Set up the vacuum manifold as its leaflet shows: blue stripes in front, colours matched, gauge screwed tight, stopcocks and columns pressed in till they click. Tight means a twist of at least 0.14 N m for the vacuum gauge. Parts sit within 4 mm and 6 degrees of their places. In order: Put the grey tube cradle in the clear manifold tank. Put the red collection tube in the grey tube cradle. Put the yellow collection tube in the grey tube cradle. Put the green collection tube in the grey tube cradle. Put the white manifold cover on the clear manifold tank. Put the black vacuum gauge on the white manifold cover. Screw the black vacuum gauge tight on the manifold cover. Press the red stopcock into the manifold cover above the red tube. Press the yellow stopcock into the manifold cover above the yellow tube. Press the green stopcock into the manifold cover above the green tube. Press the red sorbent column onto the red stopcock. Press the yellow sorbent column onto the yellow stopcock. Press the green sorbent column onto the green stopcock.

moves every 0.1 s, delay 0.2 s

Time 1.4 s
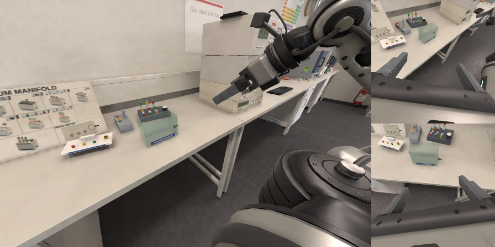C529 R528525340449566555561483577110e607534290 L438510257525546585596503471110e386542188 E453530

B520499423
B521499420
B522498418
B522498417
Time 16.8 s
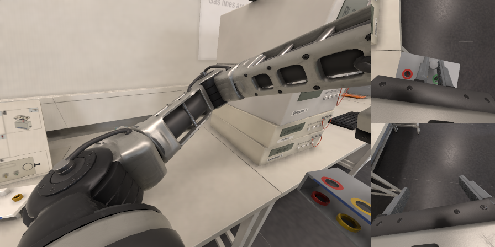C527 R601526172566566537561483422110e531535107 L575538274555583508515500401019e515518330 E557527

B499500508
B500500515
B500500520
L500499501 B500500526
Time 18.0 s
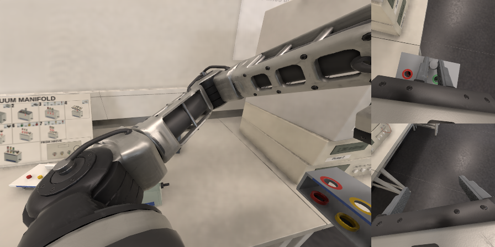C527 R601526173566566537560483422110e529535106 L575538274556583508515500401019e519518331 E557527

B500500570
B500500573
R500500500 B500500576
B500500579
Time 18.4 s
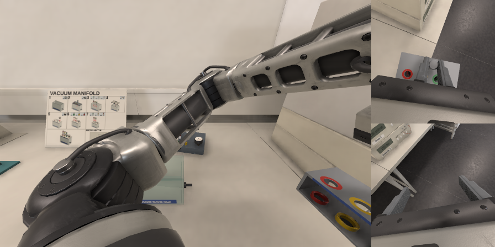C527 R601526173566566537560483422110e529535106 L575538274556583508515500401019e520518330 E557527

L499500501 B500500582
B500500583
B500500584
B500500585
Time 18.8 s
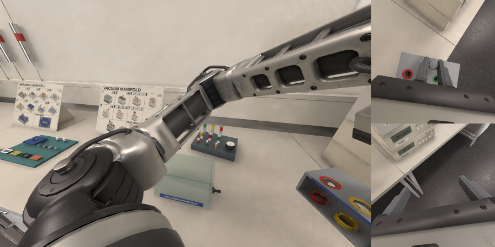C527 R601526173566566537560483422110e528535106 L575538274556583508515500401019e520518330 E557527

R500500500 B500500586
L500499500500499500500 B500500587
B500500586
B500500585
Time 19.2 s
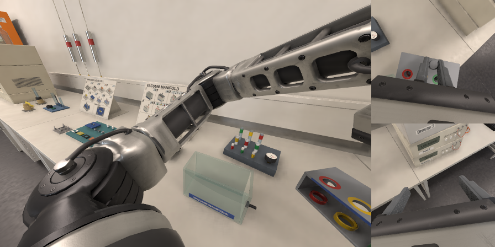C527 R601526173566566537560483422110e528535106 L575538274556583508515499401019e520518331 E557527

B500500584
B500500582
B500500580
B500500578
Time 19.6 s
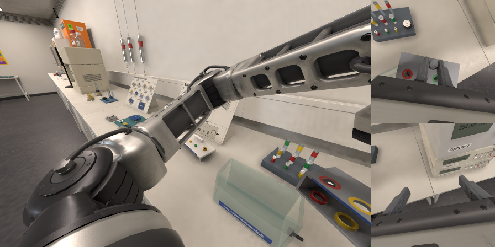C527 R601526173566566537560483422110e528535106 L575538274556583509516499401019e520518330 E557527

B500500575
B500500572
B500500568
B500500564
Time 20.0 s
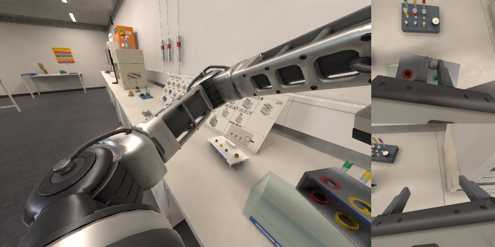C527 R601526173566566537560483422110e529535106 L575538274556583509516499401019e519518330 E557527

L500499499 B500500560
B500500556
B500500551
B500500545
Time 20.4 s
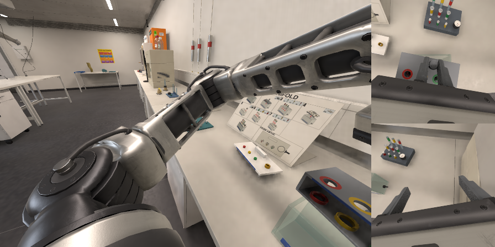C527 R601526173566566536560483422110e530535106 L575538274556583509516499401019e519518331 E557527

R499500499 B500500540
B500500535
B500500529
B500500523
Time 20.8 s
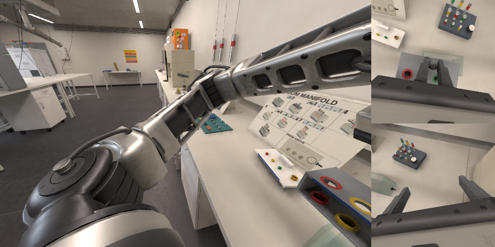C527 R601526173566566537560483422110e530535107 L575538274556583509516499401019e518518331 E557527

L500500499 B500500517
R500500499 B500500511
L500500499500501501500
hold
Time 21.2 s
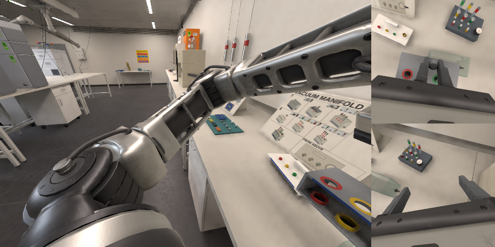C527 R601526173566566536560483422110e531535107 L575538274556583509516499401019e517518331 E557527

L500499500500500500500
L500499500
hold
hold
E496500
